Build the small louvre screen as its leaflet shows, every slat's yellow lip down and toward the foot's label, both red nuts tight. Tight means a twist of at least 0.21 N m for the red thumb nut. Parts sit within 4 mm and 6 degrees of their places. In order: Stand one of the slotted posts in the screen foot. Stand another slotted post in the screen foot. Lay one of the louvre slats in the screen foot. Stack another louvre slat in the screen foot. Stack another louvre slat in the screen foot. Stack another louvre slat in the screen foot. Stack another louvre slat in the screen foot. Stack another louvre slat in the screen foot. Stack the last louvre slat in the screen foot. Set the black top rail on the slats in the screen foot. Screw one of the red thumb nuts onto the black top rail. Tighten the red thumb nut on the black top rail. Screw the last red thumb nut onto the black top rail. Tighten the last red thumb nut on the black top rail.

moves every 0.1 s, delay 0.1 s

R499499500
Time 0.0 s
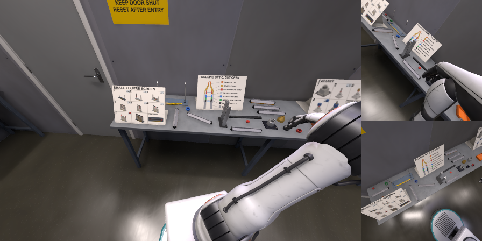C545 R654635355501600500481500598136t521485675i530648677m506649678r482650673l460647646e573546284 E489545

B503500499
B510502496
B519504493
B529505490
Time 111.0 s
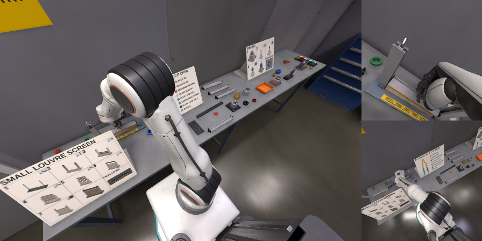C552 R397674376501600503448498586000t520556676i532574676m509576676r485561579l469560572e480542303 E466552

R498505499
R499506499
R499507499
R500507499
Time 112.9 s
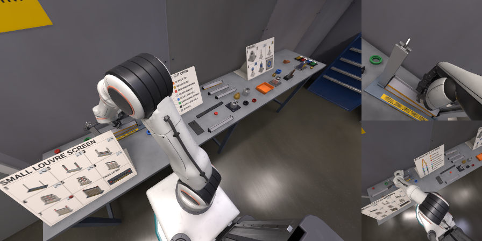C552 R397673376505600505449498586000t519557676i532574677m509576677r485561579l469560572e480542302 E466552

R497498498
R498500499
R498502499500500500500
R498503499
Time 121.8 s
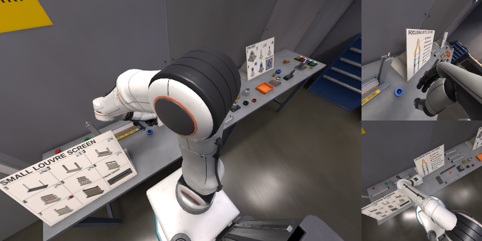C552 R453653361500600499570501572027t521542676i533591678m509591678r486557594l470555585e504532286 E466552

R541502508500519498500
R542503508500519498500
R541502508500518499500
R542501508501519499500
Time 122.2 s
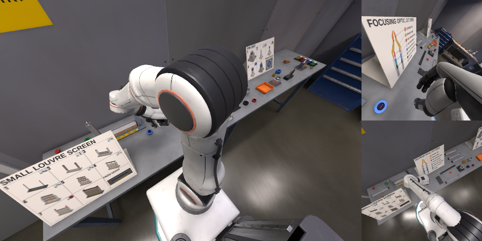C552 R471654365500600498587501549027t521542676i533591678m509591678r486557594l470555585e506532286 E466552

R542501508501519499500
R541501508500518498500
R541501508500519498500
R541501509500519499500
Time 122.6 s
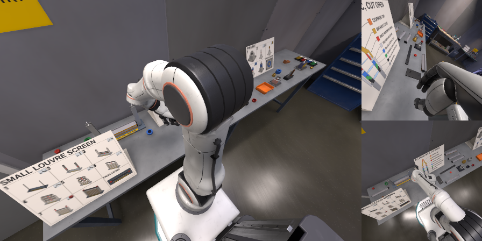C552 R490655368500600498598501519027t521542676i533591678m509591678r486557594l470555585e507532288 E466552

R542502510500518499500
R541503509500517498500
R541505509501517498500
R540508510501517498500
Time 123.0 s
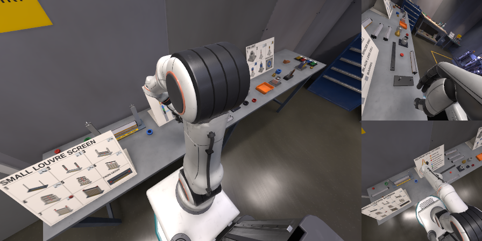C552 R506656371499600498600501495027t521542676i533591678m509591678r486557594l470555585e508533292 E466552

R540510511500516499500
R540510512500515499500
R541510511501516498500
R542510512501516498500
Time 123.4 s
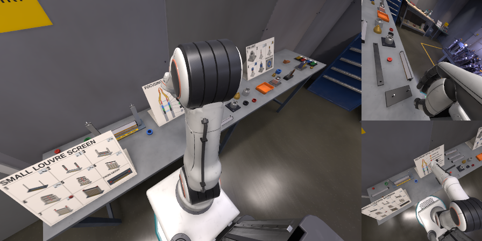C552 R523660376499600498596501471027t521542676i533591678m509591678r486557594l470555585e509534300 E466552

R540508513500515499500
R541508513500515499500
R541508511501515499500
R541508510501516499500
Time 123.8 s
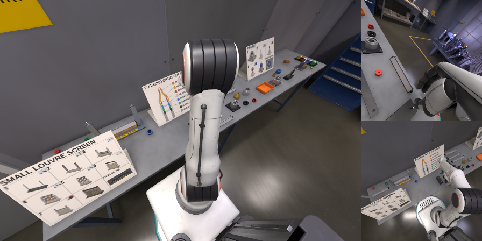C552 R541664381498600498586500449027t521542676i533591678m509591678r486557594l470555585e512538312 E466552

R541507511500516498500
R542509512500515498500
R541511512501515499500
R536515510501514499500
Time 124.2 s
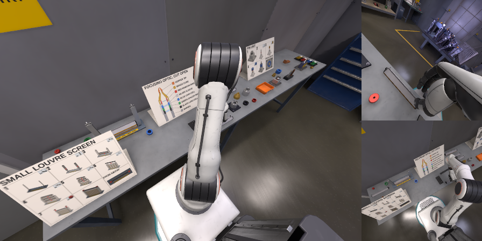C552 R559668387499600498571500430027t521542676i533591678m509591678r486557594l470555585e520544323 E466552

R531518508500513499500
R523520506500510499500
R515519505501507499500
R508514503501504499500
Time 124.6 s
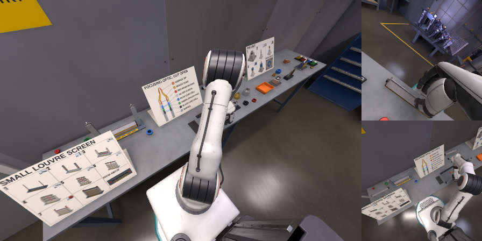C552 R571678391499600498556499417027t521542676i533591678m509591678r486557594l470555585e528554336 E466552

R504507502501502499500
R501502500
hold
hold
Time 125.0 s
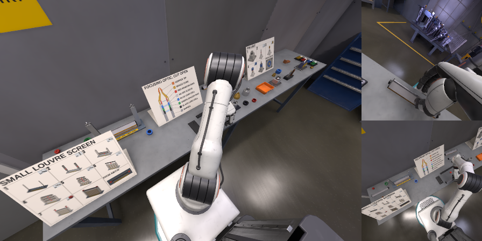C552 R573680391499600499555499416027t521542676i533591678m509591678r486557594l470555585e529556337 E466552

hold
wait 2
R499500499
R498500498
hold
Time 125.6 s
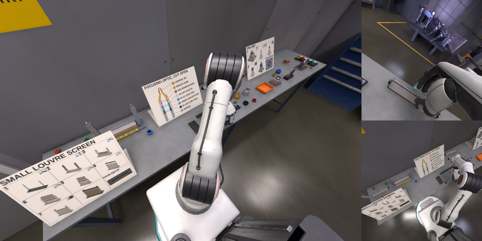C552 R572680391500600499555499416027t521542676i533591678m509591678r486557594l470555585e529555337 E466552

R499499499
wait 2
R499500499t500502500i500498500m500497500
R498503498t500505500i500495500m500495500
R498507498m500495500
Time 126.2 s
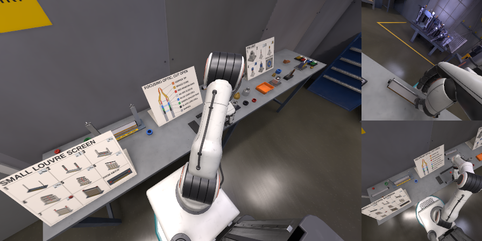C552 R572680391500600499555499416025t521543676i533590678m509590678r486557594l470555585e529556337 E466552

R499509498t500504500i500495500m500496500
R499508498i500499499m500498499
R499505498t501508498i499496499m500495498r500500497l500501497
Rt500501500i500499500m500499500r500499500l501500500
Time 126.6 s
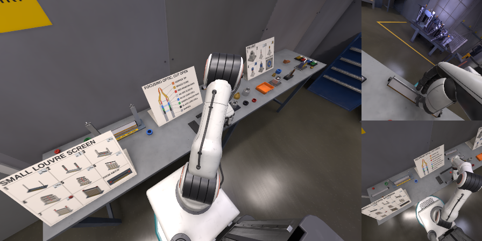C552 R571684391500600499555499416015t521548676i533585678m509585678r486557594l470555585e529557338 E466552

Rt501505499i500497500m500497500r500500498l500500499
Rt500497501i501501501m500502501r500500502l500500502
Rl500500501
Rt499499501i500499500m500498500
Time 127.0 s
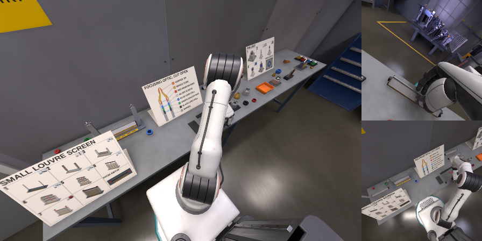C552 R571685391500600499555499416012t522550676i534584678m509584678r486557594l470556584e529557338 E466552

Rt500503500i500495500m500495500
Rt500505500i500495500
Rt500504500i500495500m500495500
Rt500504500i500495500m500495500
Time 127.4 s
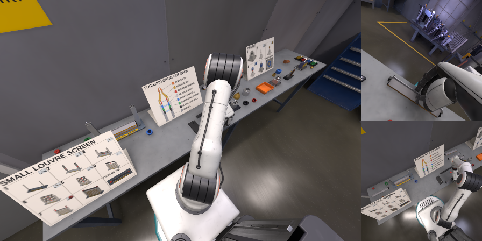C552 R571685391500600499555499416004t522554676i534579678m509579678r486557594l470555585e529557338 E466552

Rt500504500i500495500m500495500
Rt500502499i500499499m500499499
Rt501510496i499496497m499496497r500501497l501500498
Rt501517494i498493497m499493496r500500496l501501496
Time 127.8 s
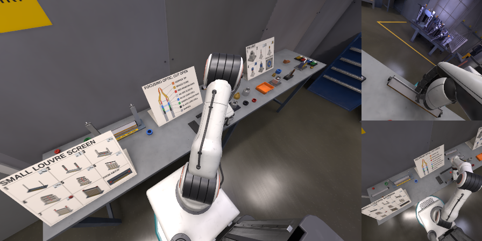C552 R571685391500600499555499416000t522556676i534576677m509576678r486557593l470555584e529557338 E466552

Rt502518493i498492497m499491496r500500496
Rr500500496l501501496
Rt502517494i498492497r500500496l501501497
Rr500501496l500501497
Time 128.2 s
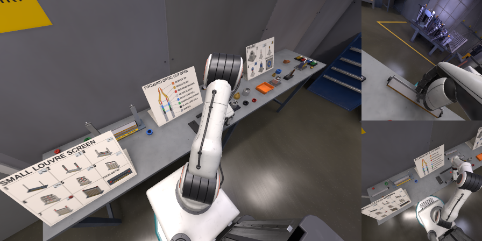C552 R571684391500600499555499416000t522557676i534575677m509575677r486557588l470557579e529557338 E466552

Rr500501496l500501497
hold
R499499499r500501496l500501497
R499497499
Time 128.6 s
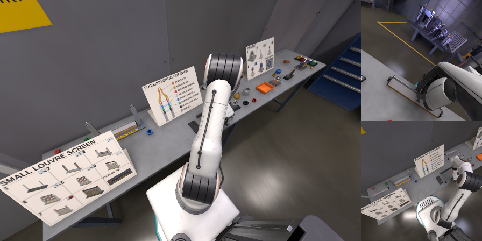C552 R571684391500600499555499416000t522557676i534575677m509575677r486558584l470558576e529557338 E466552

R498492499500499500500r499501497l500501497
R497484499500498500500
R495477499500497500500r499502498
R491471498500494500500
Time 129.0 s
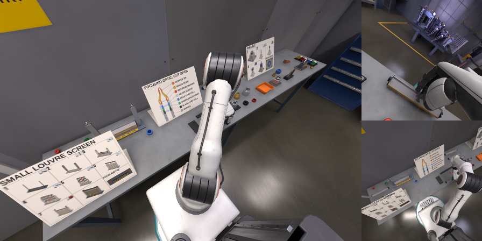C552 R570678390499600499557499418000t522557676i534575678m509575677r486559580l469559573e528554335 E466552

R486469496500492500500
R476475493500489500500
R467484492500486500500
R462486490500484500500
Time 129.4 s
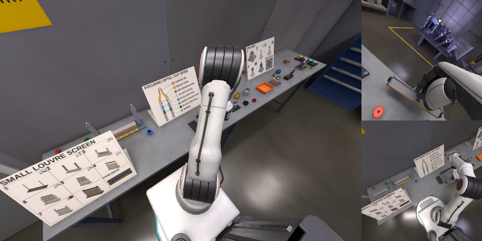C552 R560668388499600499570500429000t522557676i534575678m509575677r485560580l469559572e521545325 E466552

R461485489499484500500
R463486489499484500500
R465488491500484501500
R464488490500484501500
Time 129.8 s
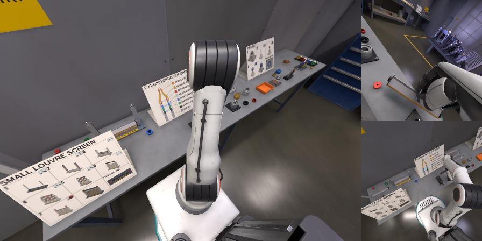C552 R544662384500600499586499449000t522557676i534575678m509575677r485560580l469559572e514539314 E466552

R464488491500484501500
R463487492499483501500
R463487492499484500500
R463487492500484501500
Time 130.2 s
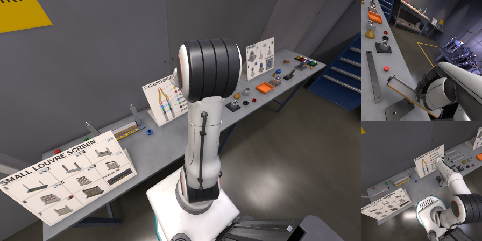C552 R530657381501600499595499469000t522557676i534575678m509575677r485560580l469559572e511536305 E466552

R462487492500484501500
R463487491500484501500
R463487491500483501500
R464487491499483501500
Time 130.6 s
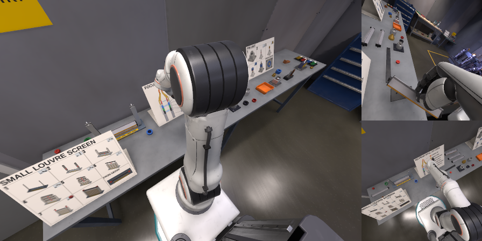C552 R512651377501600499600499497000t522557676i534575678m509575677r485560580l469559572e509533293 E466552

R463487491499483501500
R463487492500483501500
R462487493500482501500
R463489493500482501500
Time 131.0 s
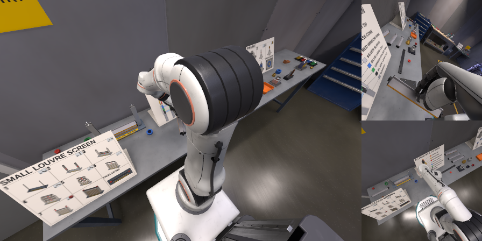C552 R497646374502600500598498521000t522557676i534575678m509575677r485560580l469559572e510532287 E466552

R463491492500482501500
R461490491500481501500
R460488492500482501500
R460488493500482501500
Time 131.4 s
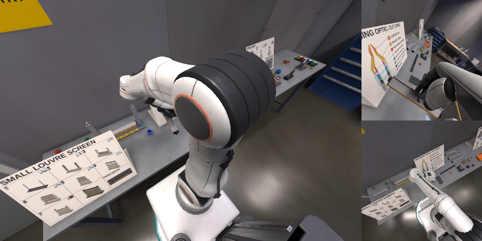C552 R481642371503600500588497547000t522557676i534575678m509575677r485560580l469559572e511532282 E466552

R460489494500481501500
R461489493499481501500
R462489493499481501500
R462489494500482502500
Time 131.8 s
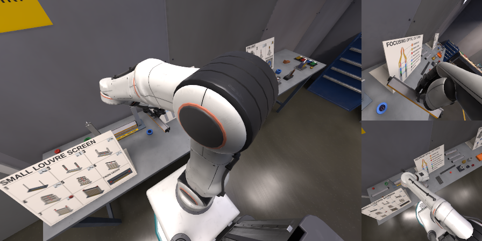C552 R463637368504600501571497570000t522557676i534575678m509575677r485560580l469559572e512531280 E466552

R462490494500482502500
R462491494500481501500
R462491494500481501500
R462491494500482501500
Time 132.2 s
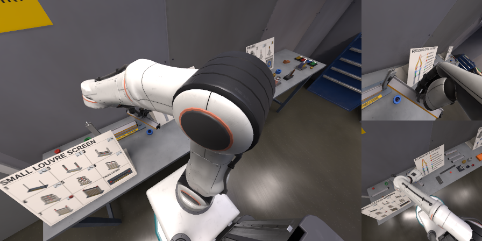C552 R446633365504600502548496588000t522557676i534575678m509575677r485560580l469559572e512531280 E466552

R462490494500482501500
R464490496500481501500
R468492499500481502500
R471495504500481502500
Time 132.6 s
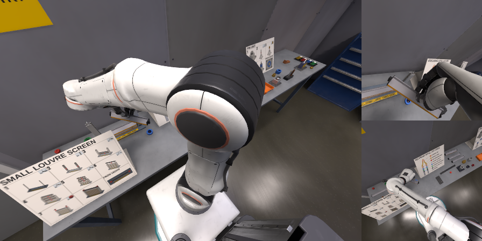C552 R429630363503600504521496598000t522557676i534575678m509575677r485560580l469559572e510532281 E466552

R475497509500482501500
R477497512501482501500t501517494m499491495r500501499
R478496513501482502500
R478496511501482502500
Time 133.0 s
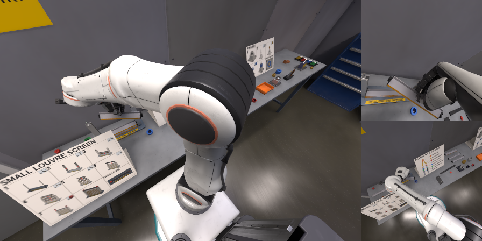C552 R417629367503600505493496600000t521557676i534575678m508575677r486561579l469559572e508532282 E466552

R479496511501482502500
R478497511501481502500
R477497511501482502500
R479500511501484501500
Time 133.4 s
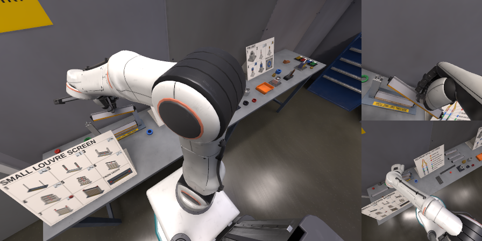C552 R405628371501600506462495592000t521557676i534575678m508575677r486561579l469559572e504532285 E466552

R481503510501485502500
R487509508500490502500
R492512507500495502500
R496512505
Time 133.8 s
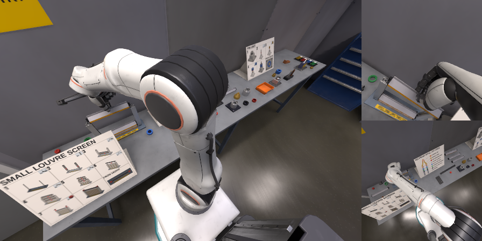C552 R398631374499600506447495585000t521557676i534575678m508575677r486561579l469559572e499533289 E466552

R500508504
hold
hold
hold
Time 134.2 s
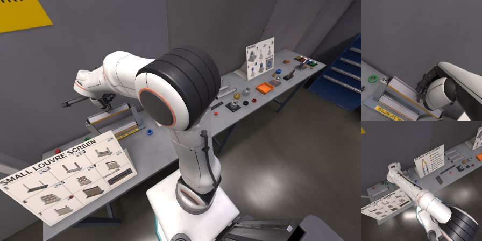C552 R397634375499600506447494585000t521557676i534575678m508575677r486561579l469559572e498534290 E466552

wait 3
R502499501
R503499501
hold
hold
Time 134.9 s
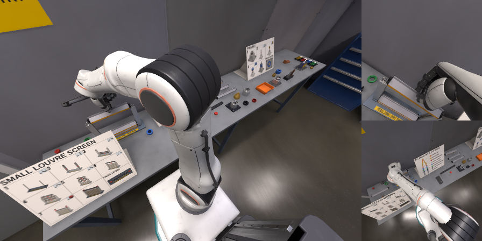C552 R398634376498600506448494585000t521557676i534575678m508575677r486561579l469559572e499534290 E466552

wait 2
R501499500500499500500
hold
R501500500500499501500
R502500500500498502500
